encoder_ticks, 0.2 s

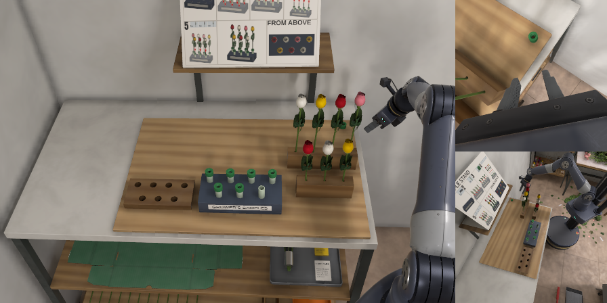R joints 52 60 58 33 50 -76, 531 -449 913, 49 5 -87, 10 -100 0, 42. Torso joints 529. Base. Camera -80 624 2014, 55 -42 -72, -65 -76 -5
2637,2733,2703,2420,2620,1183,42,529,0,0,2048

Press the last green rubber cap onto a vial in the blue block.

2608,2798,2611,2425,2606,1233,42,529,0,0,2048
